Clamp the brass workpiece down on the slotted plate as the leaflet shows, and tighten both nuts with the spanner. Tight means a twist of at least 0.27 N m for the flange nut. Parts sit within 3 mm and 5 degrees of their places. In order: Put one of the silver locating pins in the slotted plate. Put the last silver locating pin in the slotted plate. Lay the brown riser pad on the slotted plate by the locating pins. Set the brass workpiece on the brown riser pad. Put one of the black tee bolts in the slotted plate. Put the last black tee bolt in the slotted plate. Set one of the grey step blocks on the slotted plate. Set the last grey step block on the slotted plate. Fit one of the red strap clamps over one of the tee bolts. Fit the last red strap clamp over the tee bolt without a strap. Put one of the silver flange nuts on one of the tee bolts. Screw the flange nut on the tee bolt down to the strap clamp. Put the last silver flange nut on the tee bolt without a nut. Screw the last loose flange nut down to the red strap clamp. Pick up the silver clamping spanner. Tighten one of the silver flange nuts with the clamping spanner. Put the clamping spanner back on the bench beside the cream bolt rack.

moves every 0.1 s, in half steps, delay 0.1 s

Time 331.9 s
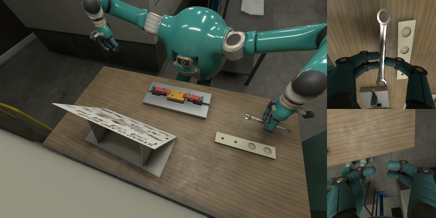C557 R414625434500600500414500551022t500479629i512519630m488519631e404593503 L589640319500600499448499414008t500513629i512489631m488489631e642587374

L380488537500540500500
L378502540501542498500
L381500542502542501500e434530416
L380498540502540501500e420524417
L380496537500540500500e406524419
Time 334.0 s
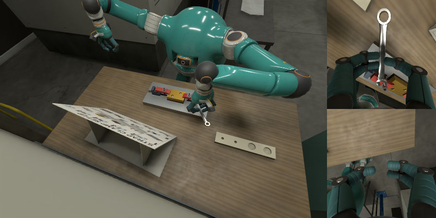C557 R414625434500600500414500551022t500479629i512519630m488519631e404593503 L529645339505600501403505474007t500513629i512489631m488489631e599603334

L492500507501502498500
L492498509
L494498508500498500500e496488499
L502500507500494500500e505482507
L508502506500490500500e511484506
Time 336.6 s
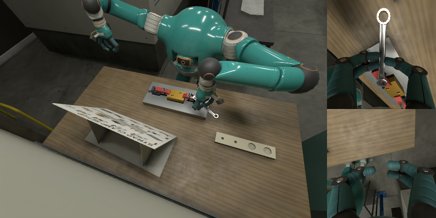C557 R414625434500600500414500551022t500479629i512519630m488519631e404593503 L534646346506600505419508441008t500514630i512489631m488489631e604599337

L500500503
L497500500500500500500
L497500500503502500500
L498500499
L500500497501502498500
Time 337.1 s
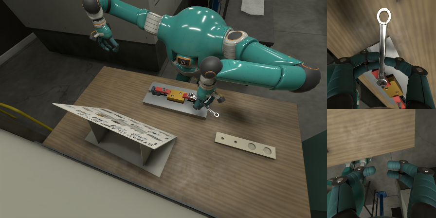C557 R414625434500600500414500551022t500479629i512519630m488519631e404593503 L534645347505600504421506439008t500514630i512489630m488489631e605599337

hold
hold
hold
L497500503
L493502505
L491502505
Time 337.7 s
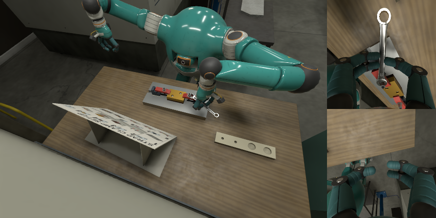C557 R414625434500600500414500551022t500479629i512519630m488519631e404593503 L534646347506600505421507439008t500514630i512489630m488489631e604599337

L491500505
L492498504
L495498503
L496500502
hold
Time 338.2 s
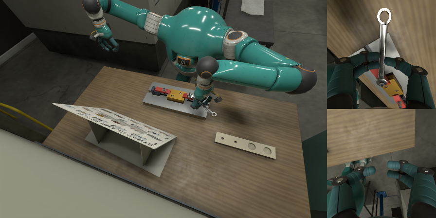C557 R414625434500600500414500551022t500479629i512519630m488519631e404593503 L532646348506600505421507439008t500514630i512489630m488489631e602599336

hold
hold
L495498496503506497500
L491498492504514495500
L489500491503516493500
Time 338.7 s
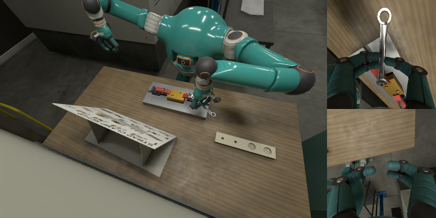C557 R414625434500600500414500551022t500479629i512519630m488519631e404593503 L531646348507600506419509442008t500514630i512489630m488489631e601599336

L488500493503518493500
L489500494503518497500
L488500496501518498500
L487500494500520500500
L485500493500520500500e483494499
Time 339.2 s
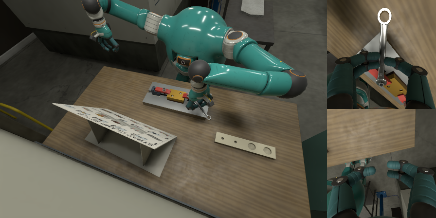C557 R414625434500600500414500551022t500479629i512519630m488519631e404593503 L528646346512599506411514457008t500514630i512489630m488489631e595601334

L487500494500520497500e484482500
L488500496500518497500e483488499
L491500498500512500500e490494500
L496500499
hold
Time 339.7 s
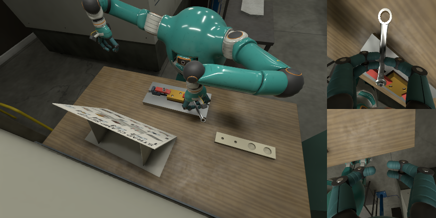C557 R414625434500600500414500551022t500479629i512519630m488519631e404593503 L525646345514599504405514471008t500514630i512489630m488489631e591599333

hold
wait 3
L494500498500508500500
L490500497500516500500
L485500496500520500500
L485500496500522500500e483494499
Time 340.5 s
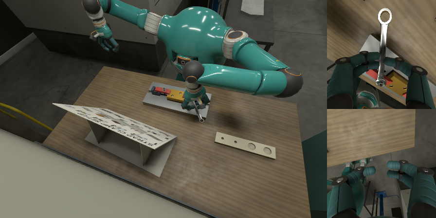C557 R414625434500600500414500551022t500479629i512519630m488519631e404593503 L524646344514599504404514477008t500514630i512489630m488489631e590599333

L486500499500522500500e486484501
L486500499498520499500e484488500
L486500499500520500500e484492500
L486500499501520498500e483496499
L484498500500520500500e481502498
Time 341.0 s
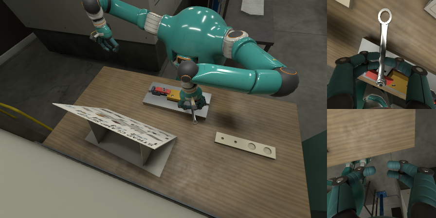C557 R414625434500600500414500551022t500479629i512519630m488519631e404593503 L520646344514599501401514496008t500514630i512489630m488489631e586597333

L484498500500522500500e481502498
L486500501500522500500e484494500
L485500503500520500500e487484503
L485500503500520500500e487486503
L486500504500520500500
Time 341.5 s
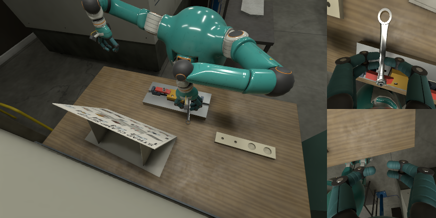C557 R414625434500600500414500551022t500479629i512519630m488519631e404593503 L517646344515599498402515516008t500514630i512489630m488489631e581595333

L490500502
L496498502
Li500503499m500506496
L499500502500500500500
hold
hold
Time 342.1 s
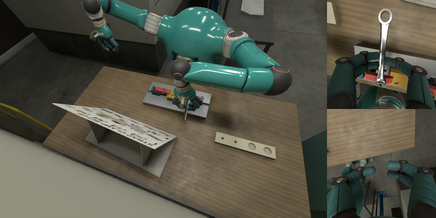C557 R414625434500600500414500551022t500479629i512519630m488519631e404593503 L515646344514599497404515525008t500513630i512489631m488489631e579595333

hold
L495500503500510500500
L491500505500518500500
L487500507500522500500
L487500507500522500500
L487500507500522500500
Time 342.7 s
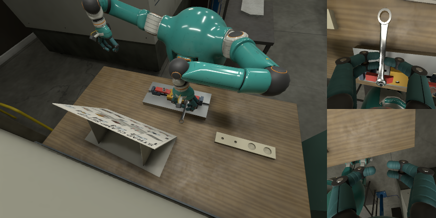C557 R414625434500600500414500551022t500479629i512519630m488519631e404593503 L513646345514599495408515535008t500513630i512489631m488489631e578595333

L487500507500522500500
L488500508500524500500
L488502511500524500500
L488500511502522501500
L490498512502520501500
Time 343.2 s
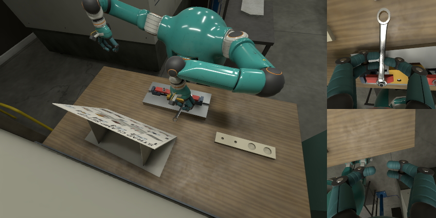C557 R414625434500600500414500551022t500479629i512519630m488519631e404593503 L509646346512599492417515554008t500513630i512489631m488489631e574596333

L494498508500514500500
L498500506
hold
hold
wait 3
L502500501502498504500
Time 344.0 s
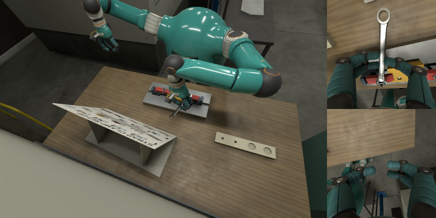C557 R414625434500600500414500551022t500479629i512519630m488519631e404593503 L508646347511599491423514562008t500513630i512489631m488489631e573596332

L503498500503494505500
L507498498505492507500
L507500498505494507500
hold
L501500498
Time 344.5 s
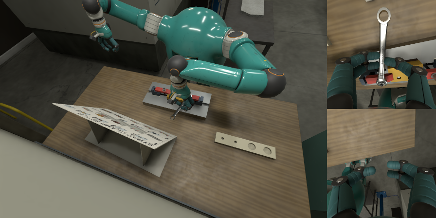C557 R414625434500600500414500551022t500479629i512519630m488519631e404593503 L509646347507600495420509560008t500514630i512489631m488489630e577597332

hold
hold
L500500497
L498500496
L498500493
L498500490
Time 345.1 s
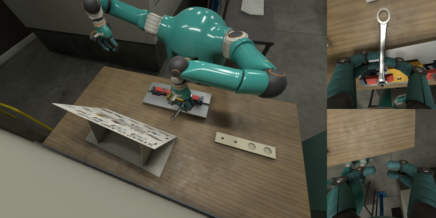C557 R414625434500600500414500551022t500479629i512519630m488519631e404593503 L509646346507600495420508559008t500514630i512489631m488489630e577597332

L496500489
L495498491i500504497m500505497
L496498492
hold
L500500500
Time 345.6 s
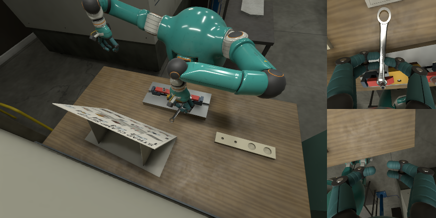C557 R414625434500600500414500551022t500479629i512519630m488519631e404593503 L508646344507600495420508559008t500514630i512489630m488489630e576597332

hold
hold
L496500489
L494496482
L493480487e495486503
L487460500500504500500e488476506
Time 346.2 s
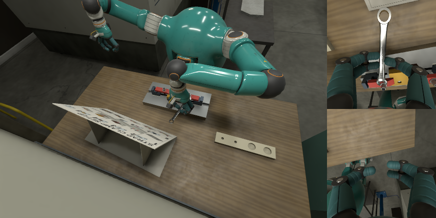C557 R414625434500600500414500551022t500479629i512519630m488519631e404593503 L507646342507600495420508559008t500514630i512489630m488489630e576598332

L456458516500508500500e454480506
L422470529500514500500e422470514
L400484535500518500500e403470522
L394494535500518500500e399482526
L402502532500516500500e402494529
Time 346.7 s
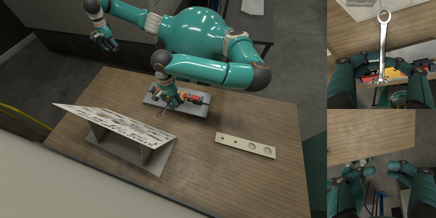C557 R414625434500600500414500551022t500479629i512519630m488519631e404593503 L492638346506600495426508567008t500514630i512489630m488489630e561591335

L416506527499514502500
L437516521499512502500
L457526514500508500500
L477530507500504500500
L487528503
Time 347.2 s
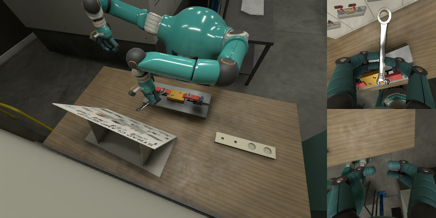C557 R414625434500600500414500551022t500479629i512519630m488519631e404593503 L472641353506600494434508575008t500514630i512489630m488489630e541592342

L496516502500502503500
L500506500
hold
hold
L503500503500498500500t500495497i500503499m500504498
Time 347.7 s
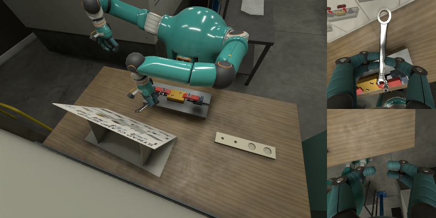C557 R414625434500600500414500551022t500479629i512519630m488519631e404593503 L470645353505600494436508576008t500514630i512489630m488489630e540594342

L505502507501496498500
L505504507501494498500
L505504507
L505502509502498501500
L506500512
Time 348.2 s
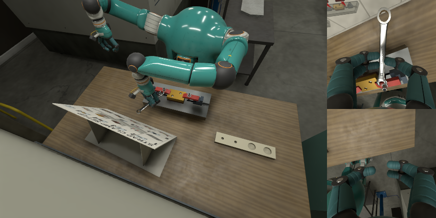C557 R414625434500600500414500551022t500479629i512519630m488519631e404593503 L471646355506600495433508574008t500514630i512489631m488489630e540594341

L504498511
L504498508501498498500
L506498502501494498500
L510498498500490500500
hold
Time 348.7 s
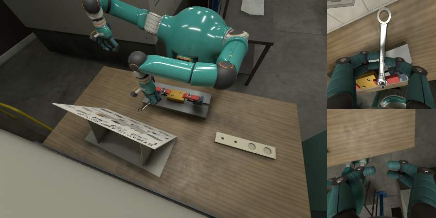C557 R414625434500600500414500551022t500479629i512519630m488519631e404593503 L473646357506600496432507573008t500514630i512489631m488489630e541594341

hold
hold
L500500500500498500500
L504500498500494500500
L508500496500488500500
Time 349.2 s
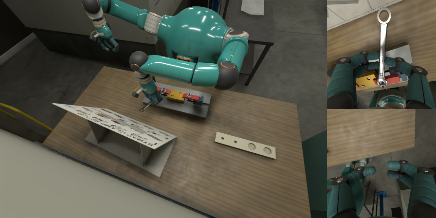C557 R414625434500600500414500551022t500479629i512519630m488519631e404593503 L474645357506600496428507570008t500514630i512489631m488489630e542594341

L509500495500486500500
L509500495500486500500
L511500496500486500500
L510500498500486500500
L510500498500486500500
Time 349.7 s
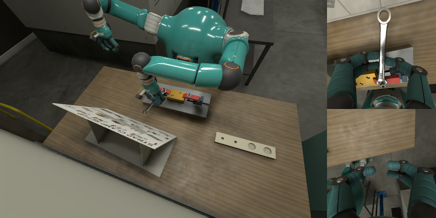C557 R414625434500600500414500551022t500479629i512519630m488519631e404593503 L476646355506600497420507560008t500514630i512489631m488489630e545594339

L510500498501486498500
L511498499500486497500
L511498499498486496500
L508500499500488497500
L507500498500488500500
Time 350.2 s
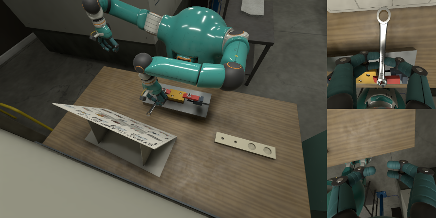C557 R414625434500600500414500551022t500479629i512519630m488519631e404593503 L479646355509600497413509549008t500514630i512489631m488489630e547593339

L508500499499488502500
L508498499500490503500
L507498498502490504500
L506498499501490506500
L504500501500496503500
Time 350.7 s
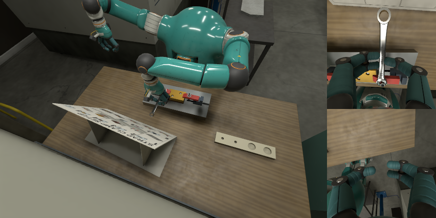C557 R414625434500600500414500551022t500479629i512519630m488519631e404593503 L481645354506600499408506540008t500514630i512489631m488489630e549593338

L499500502
L497500503500502497500
L499500502500502497500
L499500502500502497500i500504498m500503499
L500500500
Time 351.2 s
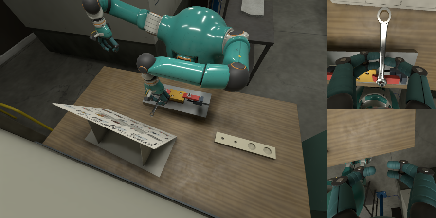C557 R414625434500600500414500551022t500479629i512519630m488519631e404593503 L481646355507600499409507540008t500514630i512489631m488489630e549593338

hold
hold
L500498503
L501498506
L501498508499500502500
hold
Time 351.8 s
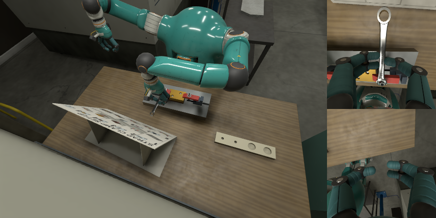C557 R414625434500600500414500551022t500479629i512519630m488519631e404593503 L481645355507600498409507540008t500514630i512489631m488489631e549593338

L500498503
hold
hold
L495500503500508497500
L489502507499514494500
L487502507498518493500
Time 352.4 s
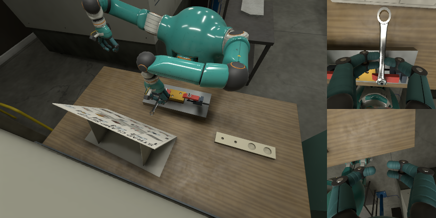C557 R414625434500600500414500551022t500479629i512519630m488519631e404593503 L481645356507600498410508542008t500514630i512489631m488489631e548593338

L488502506497518495500
L488500506497518497500
L487500507498520499500
L485498509498520499500
L488498508498520499500
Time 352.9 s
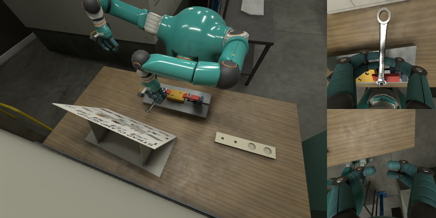C557 R414625434500600500414500551022t500479629i512519630m488519631e404593503 L478646358511599494419512557008t500513630i512489631m488489631e543593341

L488498508500520500500
L488500508500518500500
L493500505500512500500
hold
hold
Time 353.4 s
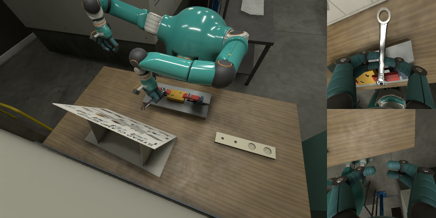C557 R414625434500600500414500551022t500479629i512519630m488519631e404593503 L475645360511599492429513569008t500513630i512489631m488489631e540593342

hold
Li500505496m500504498
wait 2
L495500503500506500500
L491500508498514499500
L490498510498518499500
L491498511500518500500
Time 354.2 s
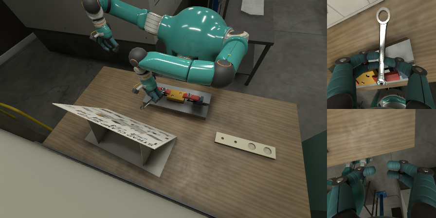C557 R414625434500600500414500551022t500479629i512519630m488519631e404593503 L474645360510599491433514573008t500513630i512488631m488489631e539593342

L491500511499518502500
L491500511500518500500
L491500511498518499500
L491498511498516499500
L494498508500510500500
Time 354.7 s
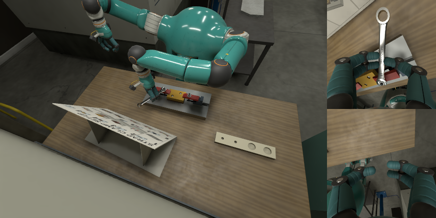C557 R414625434500600500414500551022t500479629i512519630m488519631e404593503 L472646363509599488446515583008t500513629i512488631m488489631e537593344

hold
hold
hold
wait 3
L495500506500508500500
L493500512500516500500
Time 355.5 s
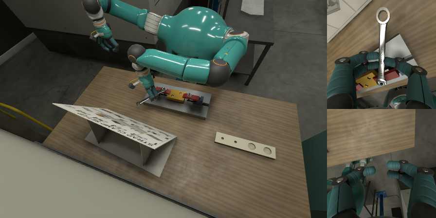C557 R414625434500600500414500551022t500479629i512519630m488519631e404593503 L472645363509599488450515585008t500513629i512488631m488489631e536593344

L493500515500518500500
L493500515500518500500
hold
hold
L499498504m500505497
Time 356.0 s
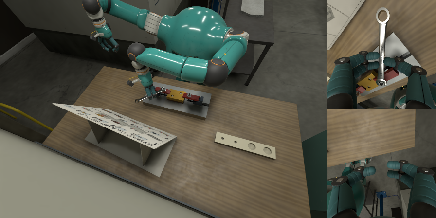C557 R414625434500600500414500551022t500479629i512519630m488519631e404593503 L471646365507599487461515591008t500513629i512488631m488488631e535593345

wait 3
L499500504500502500500
hold
hold
L502498501503496503500
L503498497509492505500
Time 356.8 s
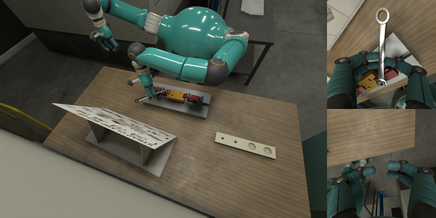C557 R414625434500600500414500551022t500479629i512519630m488519631e404593503 L471646366507599487462515591008t500513629i512488631m488488631e535593345

L504500495511492506500
L505500494509492505500
hold
L501500498503498500500
hold
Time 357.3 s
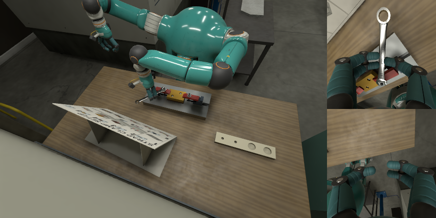C557 R414625434500600500414500551022t500479629i512519630m488519631e404593503 L471646365504600494456507590008t500513630i512489630m488489631e538595342

hold
L498500499
L497500497
L495500493
L493500492
L491500492
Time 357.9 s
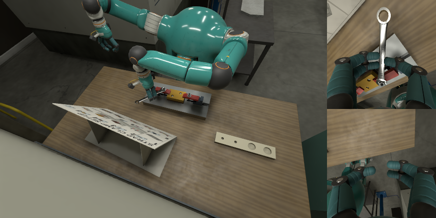C557 R414625434500600500414500551022t500479629i512519630m488519631e404593503 L471646364504600494456507590008t500513630i512489630m488489631e538595342

L491500492
L492498494
hold
hold
L500500500
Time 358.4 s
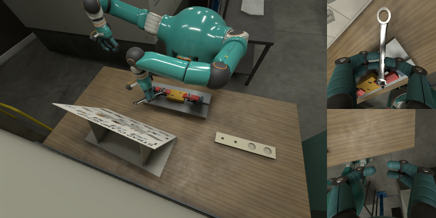C557 R414625434500600500414500551022t500479629i512519630m488519631e404593503 L469646362504600494456507590008t500513630i512489630m488489631e537595343

hold
L495500496
L489500488
L490488487500498500500
L496468492500496500500
L518456491500486500500
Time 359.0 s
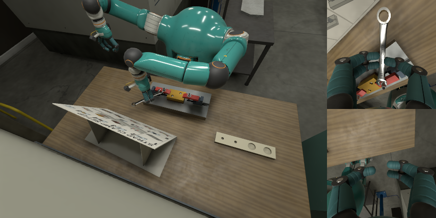C557 R414625434500600500414500551022t500479629i512519630m488519631e404593503 L467644360504600494455507589008t500513630i512489630m488489631e536595344

L548460482500470500500
L578472468500456500500e574474472
L599486457500448500500e599486464
L610494453500444500500e610494466
L610500450500444500500e612500473
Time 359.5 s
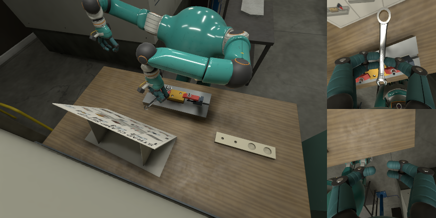C557 R414625434500600500414500551022t500479629i512519630m488519631e404593503 L485636353506600496427507568008t500513630i512489630m488489631e550590339

L608504449501444498500e612500483
L607506450501444498500
L601506455501446498500
L588506461500452500500t500496498i500504498m500505497
L571516470501460498500
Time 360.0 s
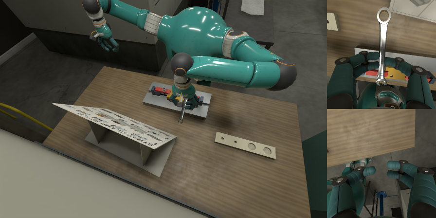C557 R414625434500600500414500551022t500479629i512519630m488519631e404593503 L513638340506600499403506523008t500513630i512489630m488489631e581590334

L548524479501470498500
L527530489500480500500
L512530494498490499500
L504522498
hold
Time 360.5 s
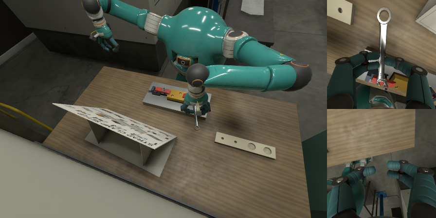C557 R414625434500600500414500551022t500479629i512519630m488519631e404593503 L523644336507600501400507503008t500514630i512489630m488489631e593593335

hold
hold
L499500504502498501500
L498502509
L497502510
L496502512500498500500
